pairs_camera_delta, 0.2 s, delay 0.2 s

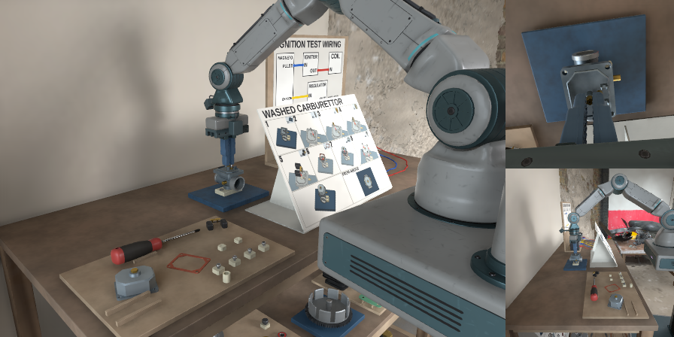R -66 -22 1084, 0 96 30, 74 -20 64, 6. Base. Camera 407, 0 -96 -30

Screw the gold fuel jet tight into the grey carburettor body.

position x=+0 y=+1 z=+0 rotation rx=+0.0 ry=+6.2 rz=+1.9 grip=-6 | base forward=+0 left=+0 turn_left=+0.0
